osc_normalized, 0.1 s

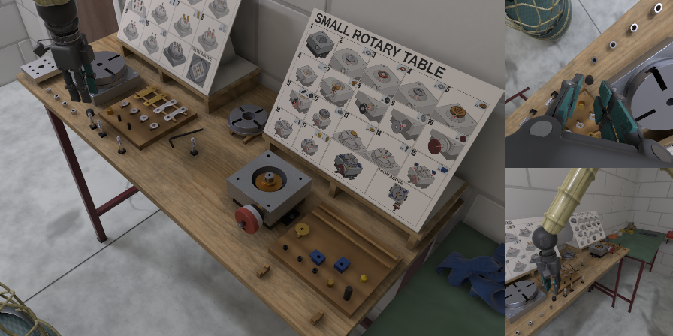R 638 17 941, 0 0 -100, 86 50 0, 30. Base. Camera 181 -946 1650, 53 45 -71, 65 -76 0

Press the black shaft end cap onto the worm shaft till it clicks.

[-0.002, 0.001, -0.019, 0.000, 0.000, 0.000, 0.46, 0.000, 0.000, 0.000]
